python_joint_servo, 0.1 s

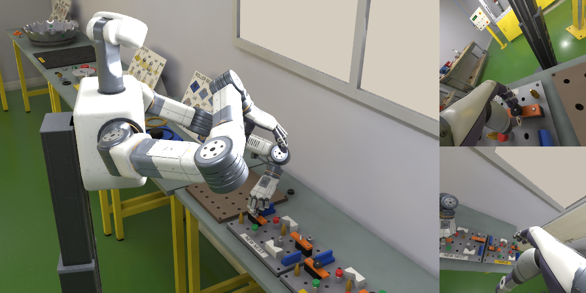R joints 108 50 -81 128 -103 93 -103, 461 -151 454, 0 0 -100, 100 0 0, 96, tips 15 -12 123, 21 106 124, 4 106 125, -13 107 122, -28 104 102. L joints 57 21 -72 56 98 -89 -110, 521 108 62, -2 -2 -100, 75 66 -2, 24, tips 17 -26 125, 24 -66 125, 6 -65 125, -10 -43 56, -22 -42 51. Torso joints 888. Base. Camera 133 -1459 1126, 14 88 -44, 99 -16 -1
right.servo_j([1.885, 0.872, -1.417, 2.242, -1.800, 1.622, -1.793])
right.gripper.move(0.096)
right.move_thumb(0.015, -0.012, 0.123)
right.move_index(0.021, 0.106, 0.124)
right.move_middle(0.004, 0.106, 0.125)
right.move_ring(-0.013, 0.107, 0.122)
right.move_little(-0.028, 0.104, 0.102)
left.servo_j([0.989, 0.360, -1.261, 0.975, 1.717, -1.545, -1.921])
left.gripper.move(0.024)
left.move_thumb(0.017, -0.026, 0.125)
left.move_index(0.024, -0.066, 0.125)
left.move_middle(0.006, -0.065, 0.125)
left.move_ring(-0.010, -0.043, 0.056)
left.move_little(-0.022, -0.042, 0.051)
torso.move(0.888)
base.move(0.000, 0.000, 0.000)

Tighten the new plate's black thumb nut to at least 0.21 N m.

right.servo_j([1.885, 0.872, -1.416, 2.241, -1.799, 1.622, -1.794])
left.servo_j([0.954, 0.429, -1.236, 1.076, 1.727, -1.418, -1.723])
left.gripper.move(0.034)
left.move_thumb(0.015, -0.021, 0.125)
left.move_index(0.024, -0.072, 0.125)
left.move_middle(0.006, -0.071, 0.125)
left.move_ring(-0.010, -0.041, 0.059)
left.move_little(-0.022, -0.042, 0.053)
